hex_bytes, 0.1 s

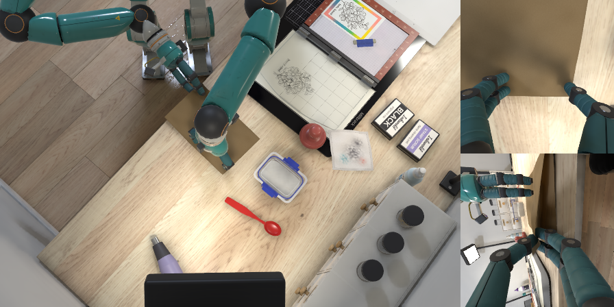R -34 1220 534, 64 30 -71, -20 95 22, 0, tips 0 -7 147, 12 3 148, -12 3 148. L 4 1229 369, 2 100 3, 67 1 -74, 85, tips 0 51 145, 12 -51 146, -12 -51 146. Camera 1995, 4 96 28, 100 -4 0

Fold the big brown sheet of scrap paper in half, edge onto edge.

7FF7D07EF800800800FFF8007EB80080081580680081380380080080080080080053F800800800800800800800800800
